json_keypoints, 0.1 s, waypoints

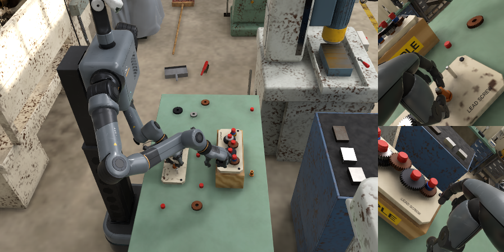R 510 -221 163, 0 0 -100, 99 12 0, 43, tips 17 6 120, 27 87 121, 6 44 75, -13 40 67. L 295 -126 33, 3 -7 -100, -97 26 -5, 4, tips 17 -31 108, 25 -58 109, 6 -45 64, -13 -42 57. Base. Camera 528 -1193 1358, -10 71 -70, 99 9 -5
{"right": {"points": [510.0, -220.8, 282.9, 478.8, -224.8, 162.9, 541.0, -217.3, 162.8], "thumb": [16.5, 6.1, 119.6], "index": [27.3, 86.8, 121.1], "middle": [5.6, 43.8, 74.8], "ring": [-13.1, 40.3, 66.5]}, "left": {"points": [290.9, -118.2, 152.4, 283.1, -122.9, 32.2, 306.7, -129.2, 33.4], "thumb": [16.8, -30.7, 107.6], "index": [25.0, -58.3, 109.2], "middle": [5.6, -45.0, 63.8], "ring": [-13.5, -42.1, 56.9]}, "base": [0.0, 0.0, 0.000]}

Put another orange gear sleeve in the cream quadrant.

{"right": {"points": [511.7, -220.9, 283.1, 479.4, -224.5, 163.5, 541.4, -217.1, 162.8], "thumb": [16.1, 6.6, 119.8], "index": [27.0, 86.4, 121.0], "middle": [5.6, 44.0, 74.0], "ring": [-13.4, 40.0, 65.2]}, "left": {"points": [290.7, -118.8, 157.3, 281.4, -122.6, 36.9, 308.5, -129.8, 38.4], "thumb": [16.8, -27.7, 107.6], "index": [24.9, -60.5, 109.3], "middle": [5.6, -45.1, 63.8], "ring": [-13.2, -41.3, 57.3]}}
